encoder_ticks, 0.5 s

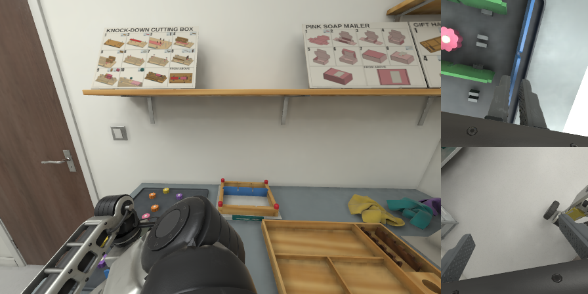R joints 145 53 -123 120 -51 115 -169, 272 -289 326, -32 -34 -88, -73 68 0, 110. L joints -57 -19 97 129 -107 105 -85, -106 413 71, 17 -4 -99, -21 -98 0, 13. Torso joints 466. Base. Head 80 18. Camera 56 92 524, 17 94 -31, 98 -17 0
3700,2655,651,3416,1462,3360,127,110,1394,1834,3154,3520,834,3244,1083,13,466,0,0,2048,2958,2252

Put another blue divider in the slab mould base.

3700,2655,651,3415,1463,3361,127,110,1406,1823,3098,3494,783,3193,1060,13,466,0,0,2048,2957,2252
